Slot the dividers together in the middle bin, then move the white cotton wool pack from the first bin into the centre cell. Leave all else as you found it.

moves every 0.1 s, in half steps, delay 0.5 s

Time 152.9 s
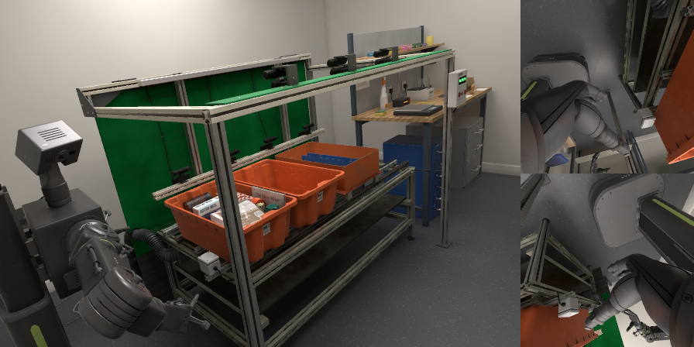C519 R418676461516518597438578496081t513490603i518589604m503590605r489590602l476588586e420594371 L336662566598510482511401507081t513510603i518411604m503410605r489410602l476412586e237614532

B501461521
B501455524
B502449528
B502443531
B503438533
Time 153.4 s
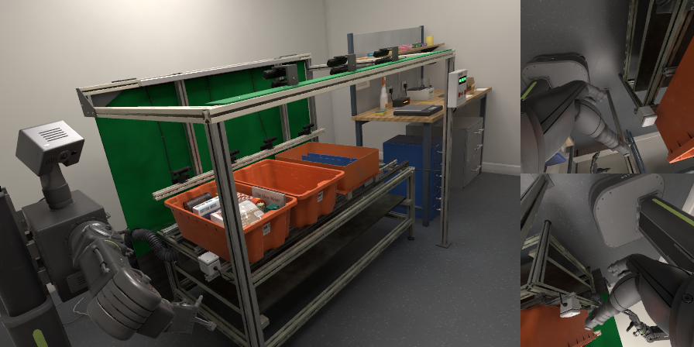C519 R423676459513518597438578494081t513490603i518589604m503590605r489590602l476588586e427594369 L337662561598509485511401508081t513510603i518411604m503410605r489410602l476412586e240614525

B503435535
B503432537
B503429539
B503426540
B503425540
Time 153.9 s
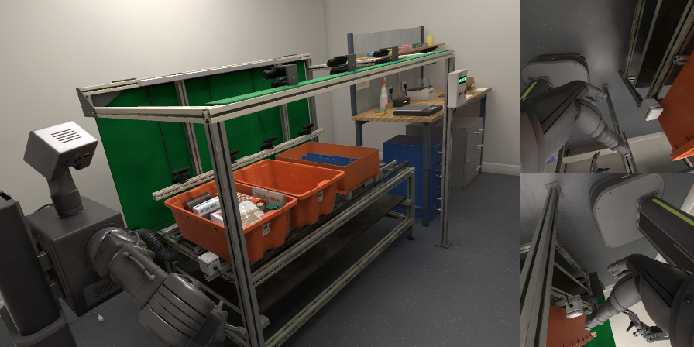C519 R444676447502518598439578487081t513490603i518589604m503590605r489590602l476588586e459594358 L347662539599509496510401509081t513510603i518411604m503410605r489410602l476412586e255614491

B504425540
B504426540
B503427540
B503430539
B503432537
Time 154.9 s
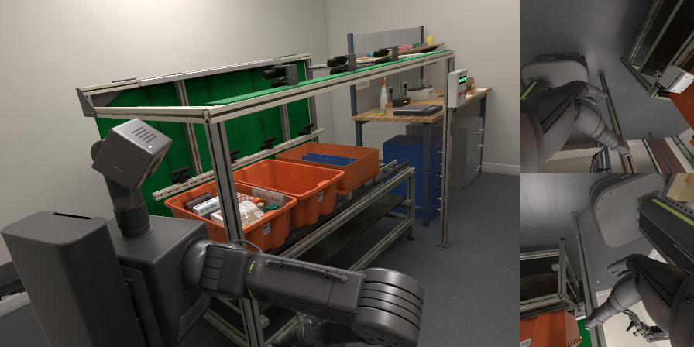C519 R498676430476518595445578471081t513490603i518589604m503590605r489590602l476588586e532594348 L380662493597510523507401511081t513510603i518411604m503410605r489410602l476412586e301614425

B501463520
B501470516
B501477512
B500485508
B500493504
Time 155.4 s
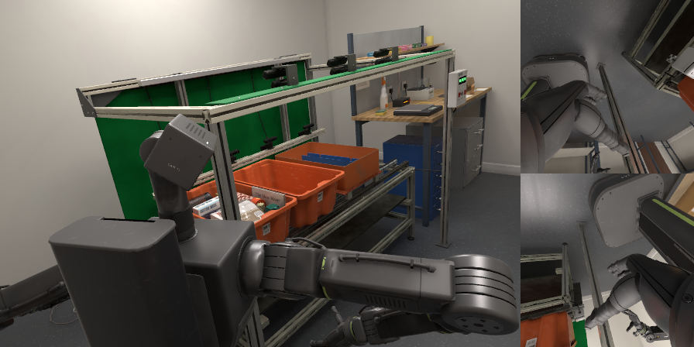C519 R521676428465518592448578465081t513490603i518589604m503590605r489590602l476588586e566594350 L397662477594510534506401512081t513510603i518411604m503410605r489410602l476412586e327614400

B500497502
B501496503
B501493505
B501489508
B501484511
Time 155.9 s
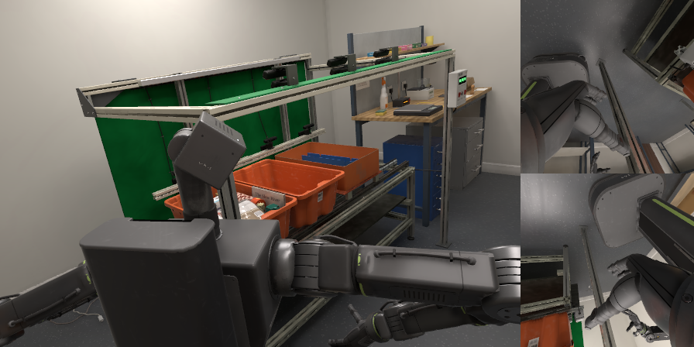C519 R531676427461518590450578463081t513490603i518589604m503590605r489590602l476588586e582594353 L405662471592510538505401512081t513510603i518411604m503410605r489410602l476412586e341614389

B502480514
B503477517
B504473520
B504470522
B504466524
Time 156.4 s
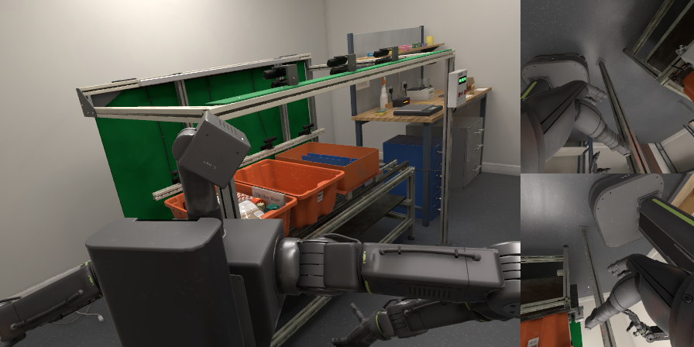C519 R534676428459518589451578462081t513490603i518589604m503590605r489590602l476588586e587594355 L407662469591509540505401512081t513510603i518411604m503410605r489410602l476412586e345614385

B504463527
B505459530
B506456532
B506453534
B507450536
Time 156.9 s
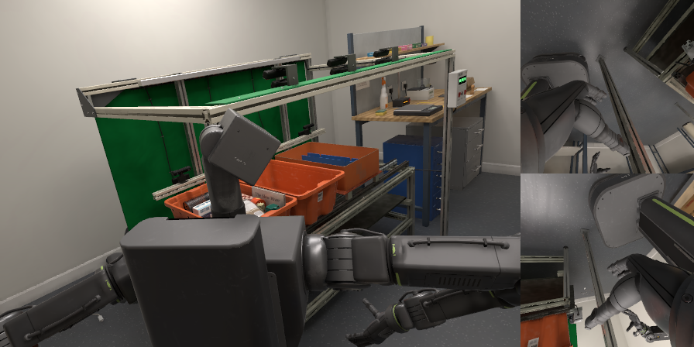C519 R544676431453518587454578459081t513490603i518589604m503590605r489590602l476588586e599594360 L414662463588510546504401513081t513510603i518411604m503410605r489410602l476412586e356614377

B507447538
B508444540
B508442542
B508440544
B509437546
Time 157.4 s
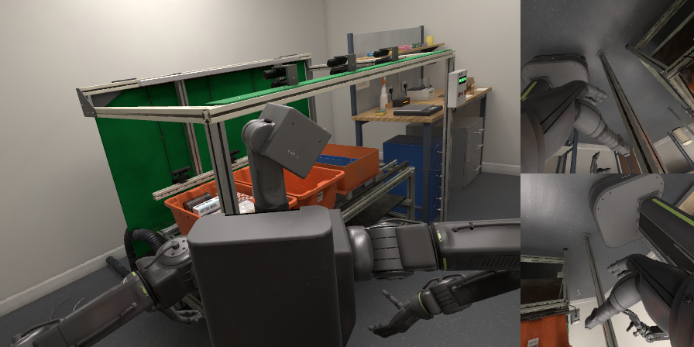C519 R561676438444518581459578454081t513490603i518589604m503590605r489590602l476588586e623594373 L428662455582510556503401513081t513510603i518411604m503410605r489410602l476412586e379614363

B510434548
B510432549
B510431550
B510429552
B511428553
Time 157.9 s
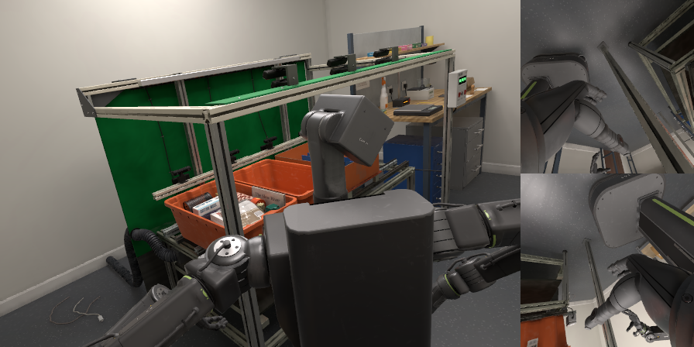C519 R581676449432518571466578448081t513490603i518589604m503590605r489590602l476588586e652594394 L448662445573509568501401513081t513510603i518411604m503410605r489410602l476412586e413614348

B511426554
B512425555
B512424555
B512423556
B511423556
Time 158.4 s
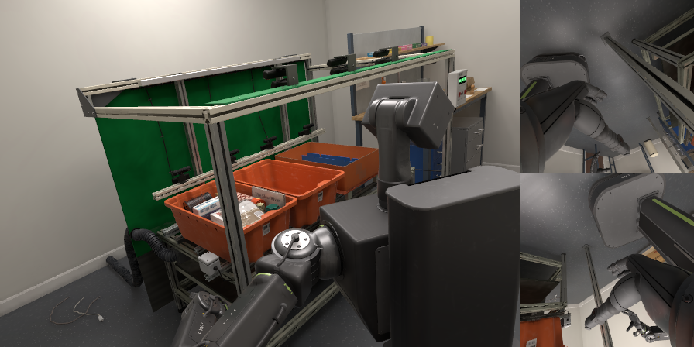C519 R604676466420518557476578443081t513490603i518589604m503590605r489590602l476588586e683594425 L473662439559509580498401513081t513510603i518411604m503410605r489410602l476412586e456614336

B511422557
B512422557
B512422557
B512422557
B512422557
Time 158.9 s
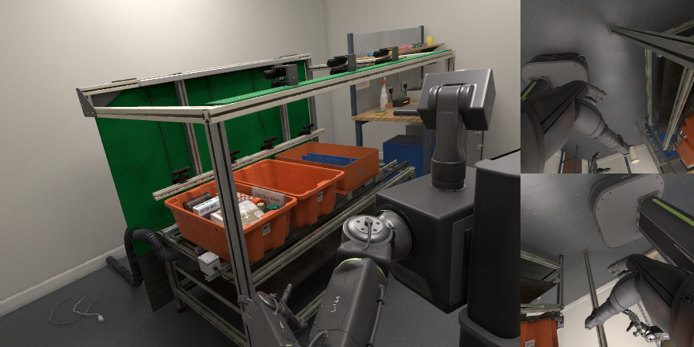C519 R624676491410518540488578439081t513490603i518589604m503590605r489590602l476588586e710594465 L502662437542509590496401512081t513510603i518411604m503410605r489410602l476412586e505614333

B512423556
B512423555
B512424555
B511425555
L498500501 B511427554
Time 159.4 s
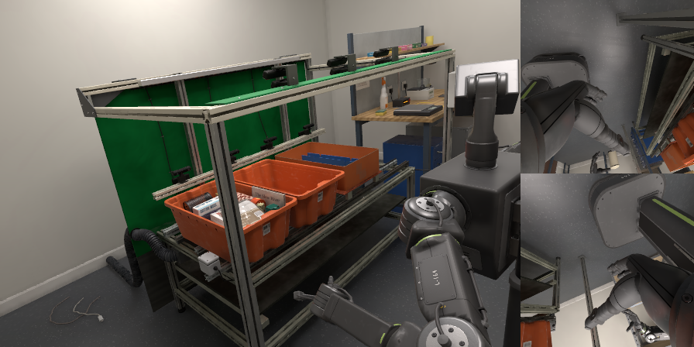C519 R639676519404518521501578438081t513490603i518589604m503590605r489590602l476588586e728594512 L531662441522509597493401511081t513510603i518411604m503410605r489410602l476412586e556614340

B511428553
B510429551
B510431550
B510433549
B509435547
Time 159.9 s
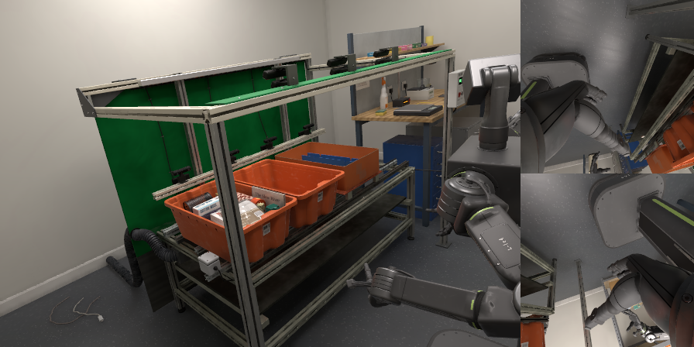C519 R648676549402518501514578439081t513490603i518589604m503590605r489590602l476588586e737594560 L558662451502510600491401510081t513510603i518411604m503410605r489410602l476412586e603614357

B509437545
B509440544
B508443542
B507445540
B507448538
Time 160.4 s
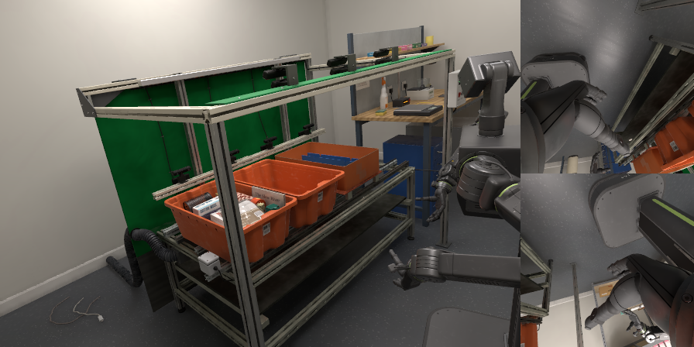C519 R651676577403518483525578443081t513490603i518589604m503590605r489590602l476588586e736594606 L580662464484510598489401508081t513510603i518411604m503410605r489410602l476412586e642614381

B507451536
B506454534
B505456531
B505460529
B505463526
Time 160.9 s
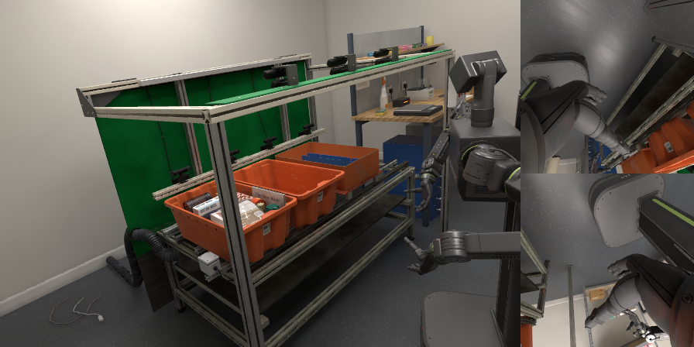C519 R649676603407518467534578448081t513490603i518589604m503590605r489590602l476588586e727594649 L598662480468510594488401506081t513510603i518411604m503410605r489410602l476412586e676614411

B504467524
B503470522
B503474519
B503478516
B502482513
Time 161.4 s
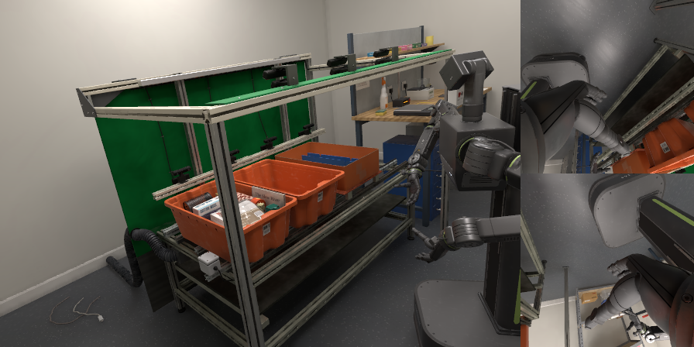C519 R646676619411518457539578452081t513490603i518589604m503590605r489590602l476588586e719594671 L608662491458510590488401505081t513510603i518411604m503410605r489410602l476412586e691614429

B502485511
B501489508
B501493505
hold
hold
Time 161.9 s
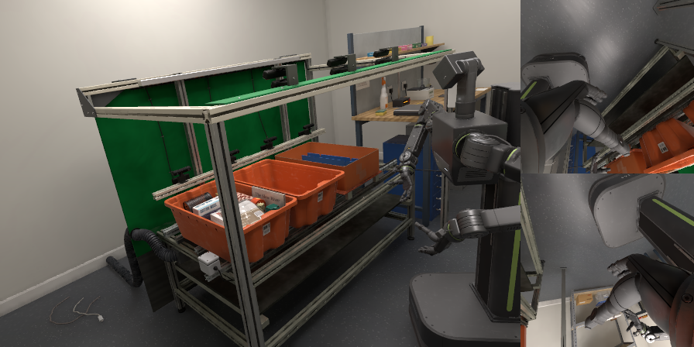C519 R642676630415518451542578454081t513490603i518589604m503590605r489590602l476588586e712594687 L613662499452510587487401504081t513510603i518411604m503410605r489410602l476412586e702614444

hold
hold
hold
hold
hold
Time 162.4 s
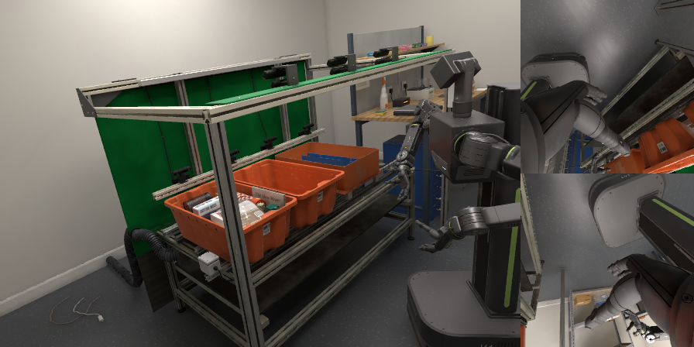C519 R641676633416518449543578455081t513490603i518589604m503590605r489590602l476588586e709594693 L615662502450510586487401504081t513510603i518411604m503410605r489410602l476412586e705614449

Ri501500500r500487501l500496502
Ri502500500m501500500r500463494l502476506
Rm502500500r502447471l505451493
Rr502459456l506450469
Rr502483464l504472462
Rr501497483l501494473
Rl500500490
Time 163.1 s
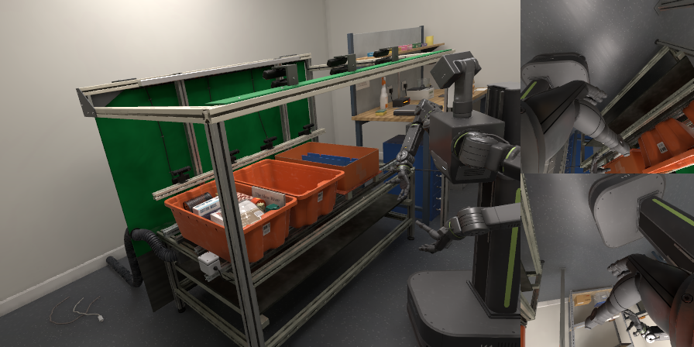C519 R641676632416518449543578455081t513490603i519589604m504590605r489574603l477580589e709594693 L615662502450510586487401504081t513510603i518411604m503410605r489410602l476412586e705614449

Rr500500496l500500496
Rl500500497
Rr500500498l500500499 Li501500500r500513501l500504502
Rr500500499l500500499 Li502500500m501500500r500537494l502524506
Lm502500500r502553471l505549493
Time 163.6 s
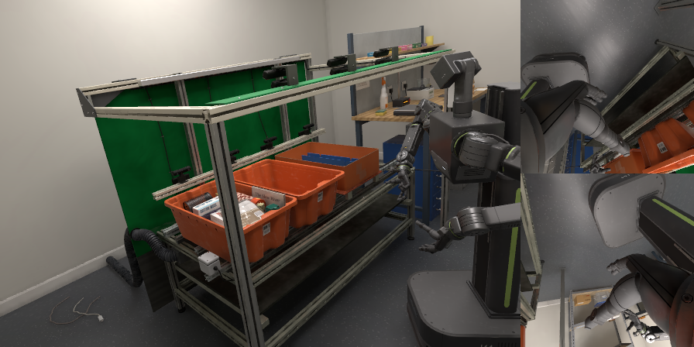C519 R641676632416518449543578455081t513489603i520589604m505590605r492534559l482533554e709594693 L615662502450510586487401504081t513510603i518411604m503410605r489410602l476412586e705614449

Lr502540456l506550469
Lr502519464l504528462
Lr501503483l501506472
Lr500500497l500500490
R498500500t500502500i500496501m500498500 L498500500t500499500i500504501m500502500r500499496l500500495
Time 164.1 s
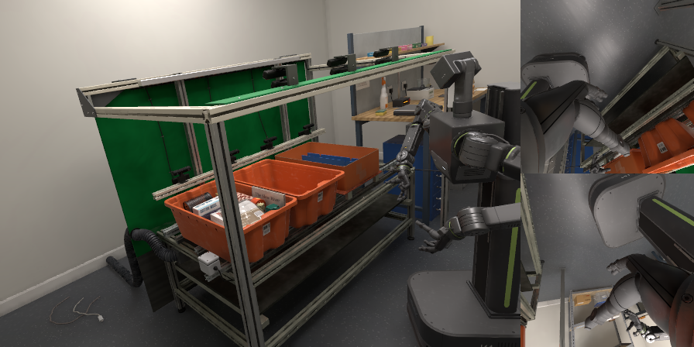C519 R641676632416518449543578455081t513489603i520589604m505590605r492534556l482532551e709594693 L615662502450510586487401504081t513510603i519411604m504411605r489437600l477428591e705614449

R487508495499502498500t500507501i500490501m500493500 L484500490501498494500t500493501i500510501m500507500
R468518488495504497500t500512501i500486501m500488500 L464500479503494486500t500488501i500514501m500512500r500500497
R440526477489510493500t500515501i500488500m500488500 L432494468508488477500t500485501i500512500m500512500
R414528466484516490500t500513500i500489500m500488500 L401486467514482468500t500487500i500511500m500512500e393494459
R393518459480520489500t500512500i500489500m500488500 L381474482519480466500t500488500i500511500m500512500e368492459
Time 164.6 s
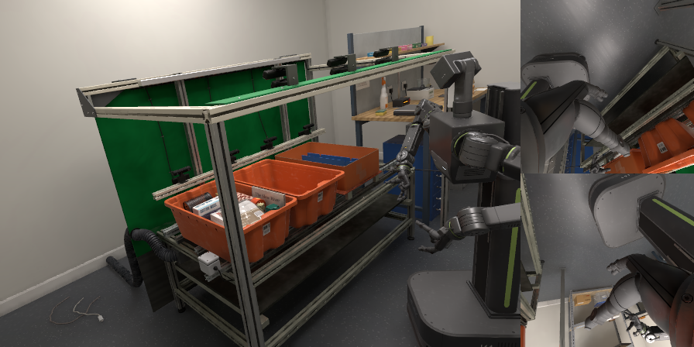C519 R641676632416518449543578455081t513489603i520589604m505589605r492534555l482532550e709594693 L615662502450510586487401504081t513511603i520411604m505411605r492467559l482468552e705614449

R384504454474522487500t500513500i500489500m500488500 L374464501523478465500t500487500i500511500m500512500e361478463
R383480458470522486500t500512500i500488500m500488500 L380458526527476466500t500487500i500512500m500512500e359458471
R387458464468522486500t500510500m500488500 L390456545531476468500t500489500i500506500m500512500e365448481
R395438476467522485500t500505500i500494500m500495500 L402460562534476469500t500495500i500506500m500505500
R406422487467522485500t500503500i500497500m500495500 L412464571536476472500t500497500i500504500m500505500
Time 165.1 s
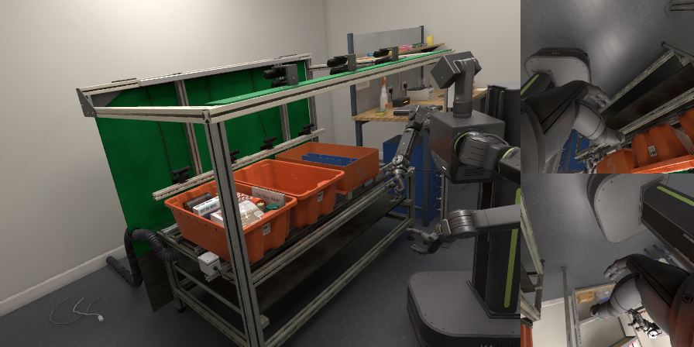C519 R629681628413518454544573447049t513509604i520568606m505571605r492534555l482532550e697603695 L601661496445512583472404496049t513492604i520432606m505429605r492466556l482468550e690613443

R419410502467520483500t500500499m500499500 L423468578536478472500i500502499m500502499
R430402515469518484500t501509498i500495499m500495499r500500499l501501499 L433470580536478472500t501490497i500505498m500506498r500500499l501499499
R442400533471518483500t500501500i500499500m500499500r499500500l501500500 L443474580536476472500t500499500i500501500m500501500r500499500l501500500
R453398546474518481500t500507499i500496499m500496499r500500499l500500499 L448480578534476471500t500494498i500504499m500503499r500500499
R466400564477520478500t499498501i500502500m500501500r500500501l500500501 L454484577534474471500t501489497i499506499m500505499r500500497l500500498
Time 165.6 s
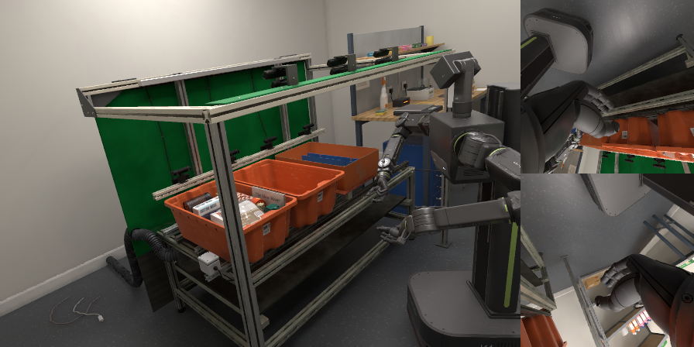C519 R607673622409519464540555427023t513521605i520556606m505557605r492534555l482532550e683609695 L579653504436509576454416471023t513478605i520444606m505443605r492466556l482468550e663605439

R476404579479522476500 L457488574533474469500t500502501i500498501m500499501r500501500l500500501e429494528
R487412592482526475500 L460492570533474469500r500500501l500500501e437504528
R497420602484528475500 L463498567531474468500
R505430611484530473500 L464500561529472468500
R513442614486530474500 L465504557527470468500
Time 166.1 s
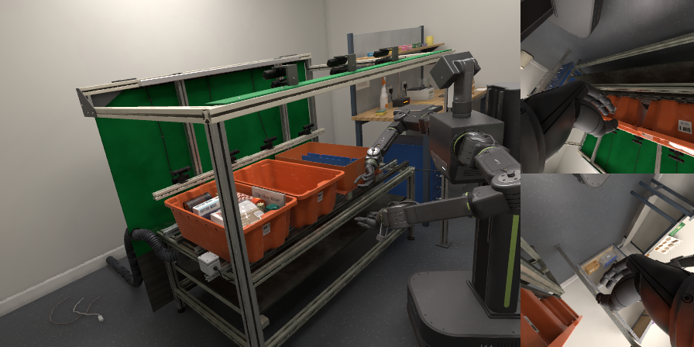C519 R596656627407524470537536414014t513527604i520552605m505553605r491534555l482533550e682604696 L567648518427505568446434447012t513472603i520448604m505447604r492466555l483467549e648601441

R520452618488532474500 L467508551525468467500
R526460620488534474500 L467512548522468468500
R531466621490536475500 L467514543520468468500
R535472622489536477500 L466518539518466468500
R540480621489538477500 L465520532517466467500
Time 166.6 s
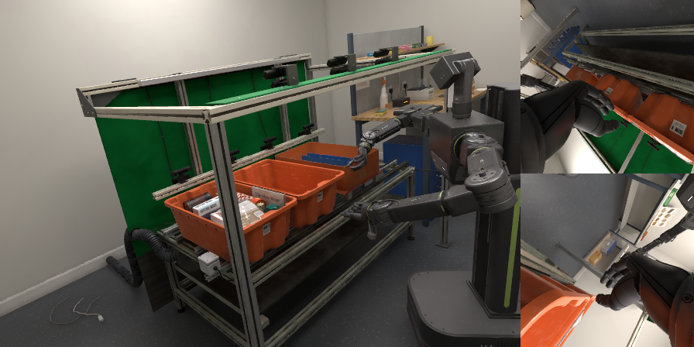C519 R594640646409537483526520405019t512524604i520555605m505555605r492534556l482533551e694601696 L558647532417509555446459426018t513475605i520445606m505446605r492466555l482467550e634601447

R544484620489538477500 L466524529515464467500
R551488618489538477500 L466524522513464466500
R555490617489538477500 L467528518509464465500
R560494614489538479500 L464528514507462465500
R564498613487540478500 L463528509505462464500
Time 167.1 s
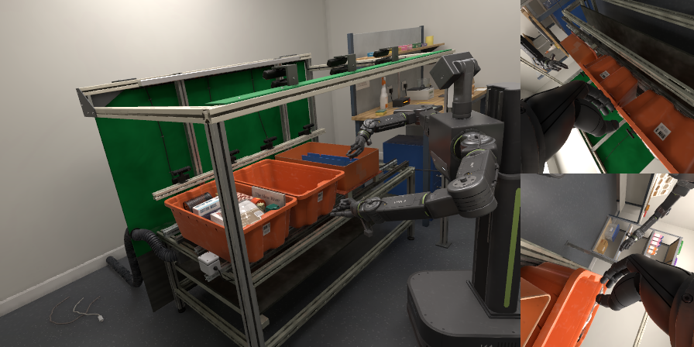C519 R600633673415553502503508400019t512524605i520555605m505555605r492534556l482533551e708601693 L549650541410523536460485410018t513476605i520445606m505445605r492466555l482467550e624607453

R567500610487540478500 L462526505502462466500e471518532
R572502607487540478500e528496486 L461522500500462465500e468512535
R575504603488540481500 L459518498499464465500
R580506600488540481500 L456516493497464464500
R585506598488540481500 L453508490497464464500
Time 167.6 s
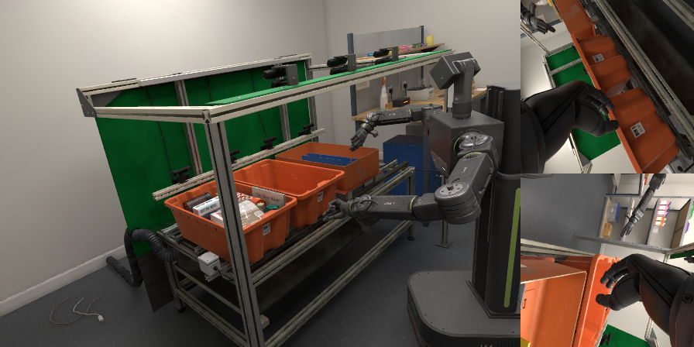C519 R609632695426565516481502402019t512524605i520555605m505555605r492534556l482533551e714600691 L542656545411541519479497402018t513476605i520445606m505445605r492466555l482467550e620612458

R588506594486540480500 L450498487497466462500
R591506591486540482500 L446486484497466462500
R594508585486540482500e519494488 L445474482498468460500
R597508582488540483500 L441456481500470459500
R602508579488540483500 L439438481504472458500
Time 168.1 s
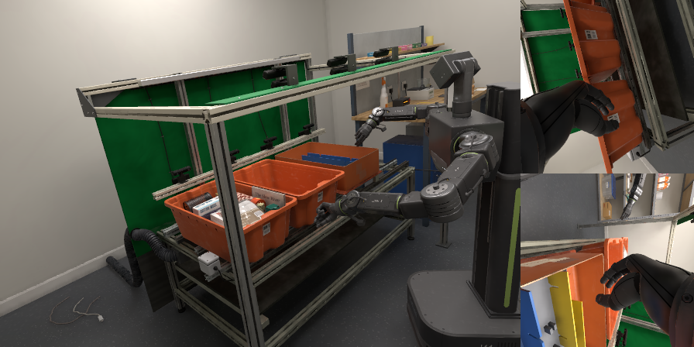C519 R626634718444578528453498412019t512524605i520555605m505555605r492534556l482533551e721599688 L533661544423564495506500400018t513476605i520445606m505445605r492466555l482467550e611613466

R605506576488540483500 L437414480513476458500
R606506572488540483500 L438396483518480459500
R597504559489536485500 L450394485521486466500
R579502547491530487500 L463406491521492474500
R553500528496520493500 L479434495516496484500
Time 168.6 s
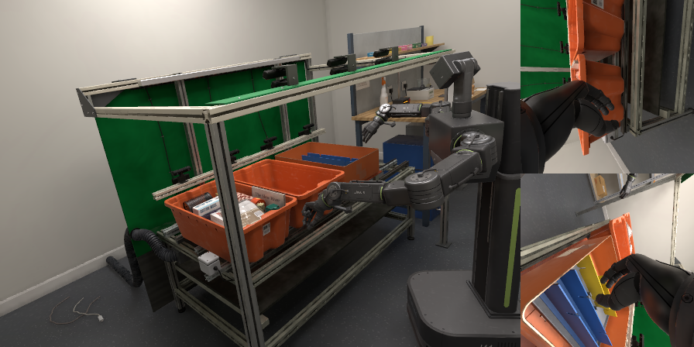C519 R643635735460586533432497426019t512524605i520555605m505555605r492534556l482533551e724597686 L523658540444580481525495403018t513476605i520445606m505445605r492466555l482467550e605607474

R530500514
hold
R506498501500502498500
R502498499
hold
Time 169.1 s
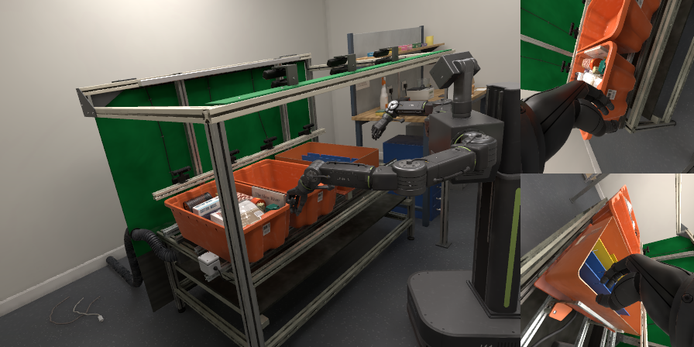C519 R662637748478592533416499446019t512524605i520555605m505555605r492534556l482533551e727594685 L513639538468594487535499406018t513476605i520445606m505445605r492466555l482467550e598599485

hold
hold
L503498497
R503496497
L503498495
L503498497
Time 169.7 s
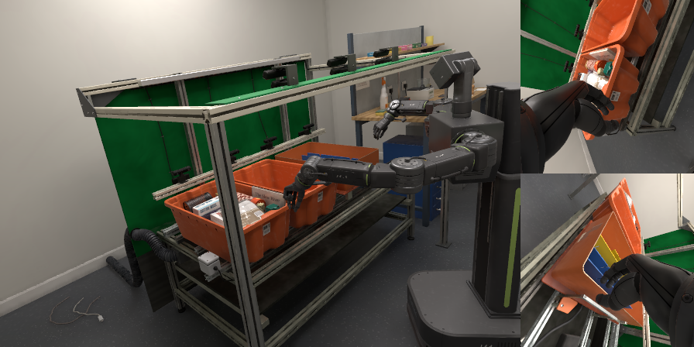C519 R664637749480592533415500448019t512524605i520555605m505555605r492534556l482533551e727594685 L512637538469595489535500406018t513476605i520445606m505445605r492466555l482467550e597599486

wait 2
R500498498 B501498502
B507491508
B515480518
B524468528
B531459536
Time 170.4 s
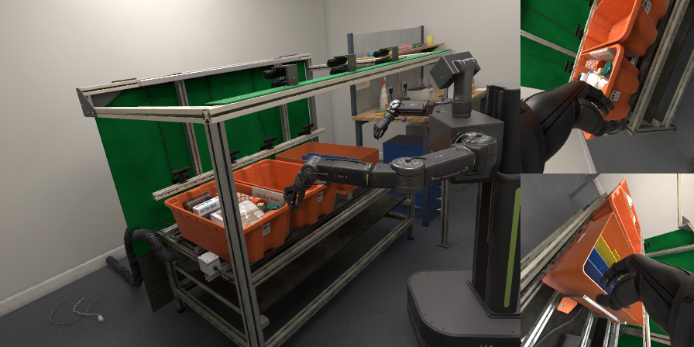C519 R664637749480592533415500448019t512524605i520555605m505555605r492534556l482533551e727594684 L513637537469594488535500406018t513476605i520445606m505445605r492466555l482467550e598599486

B536454541
B537452543
B536453541
B532459537
B525467530
